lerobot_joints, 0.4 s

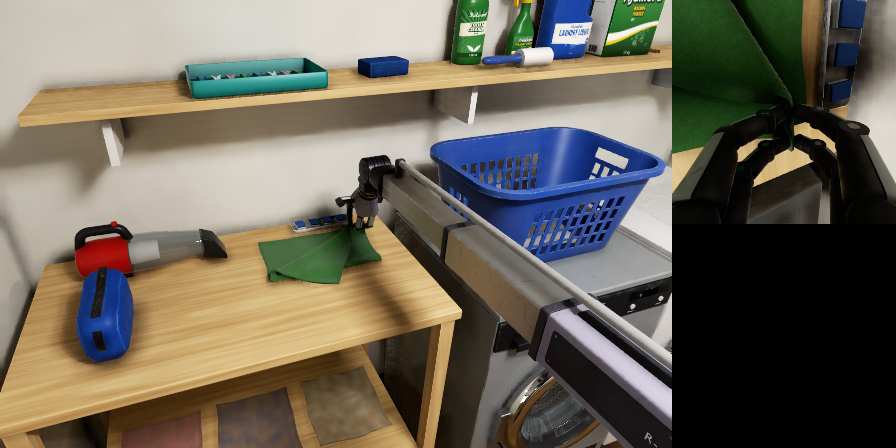R joints -2 240 261 0 -65 2, 1136 31 39, 42 1 -91, 91 -2 42, 1, tips 18 -3 145, 18 15 145, -18 16 146, -18 0 145. Torso joints 782. Camera 4 501 734, 82 -29 -49, -33 -94 0
{"j1.pos": -1.6, "j2.pos": 240.5, "j3.pos": 261.4, "j4.pos": 0.1, "j5.pos": -64.9, "j6.pos": 2.4, "grip.pos": 1, "thumb_x.pos": 17.9, "thumb_y.pos": -2.7, "thumb_z.pos": 145.4, "index_x.pos": 18.4, "index_y.pos": 14.5, "index_z.pos": 145.4, "middle_x.pos": -18.4, "middle_y.pos": 16.2, "middle_z.pos": 146.2, "ring_x.pos": -18.4, "ring_y.pos": -0.4, "ring_z.pos": 144.8, "t1.pos": 782.2}

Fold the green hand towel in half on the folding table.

{"j1.pos": -1.7, "j2.pos": 240.3, "j3.pos": 261.2, "j4.pos": 0.0, "j5.pos": -64.9, "j6.pos": 2.4, "grip.pos": 35, "thumb_x.pos": 18.2, "thumb_y.pos": -30.5, "thumb_z.pos": 146.9, "index_x.pos": 18.4, "index_y.pos": 30.0, "index_z.pos": 146.5, "middle_x.pos": -18.4, "middle_y.pos": 30.5, "middle_z.pos": 146.0, "ring_x.pos": -18.4, "ring_y.pos": -32.5, "ring_z.pos": 145.6, "t1.pos": 782.2}
